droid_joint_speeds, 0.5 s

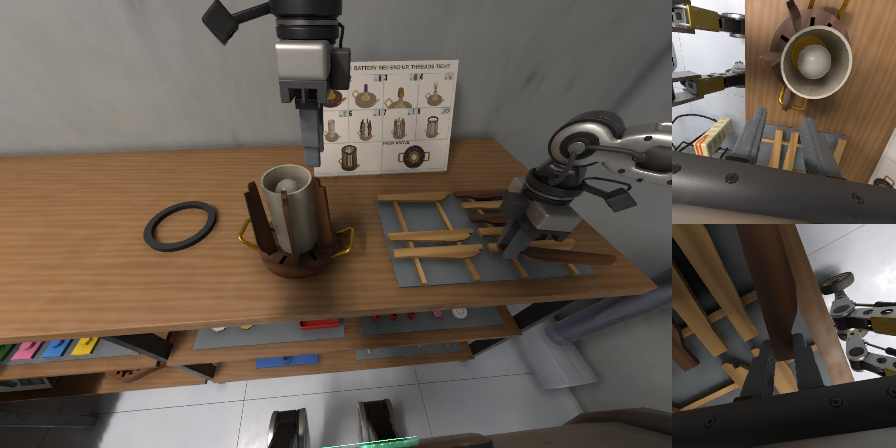R joints 104 78 -112 114 -87 87 -41, 349 -360 73, -11 0 -99, -96 24 11, 20. L joints 124 9 -105 81 -51 91 -32, 409 -3 261, -10 2 -99, 99 -14 -10, 36. Torso joints 416. Base. Head -5 48. Camera 119 -7 427, 67 -6 -74, -9 -100 0

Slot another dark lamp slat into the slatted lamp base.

[0.03, -0.36, -0.02, -0.29, 0.39, 0.14, 0.67, 1.00, 0.04, -0.01, -0.07, -0.13, 0.26, 0.04, 0.54, 0.67, 0.004, 0.000, 0.000, 0.000, 0.00, 0.00]
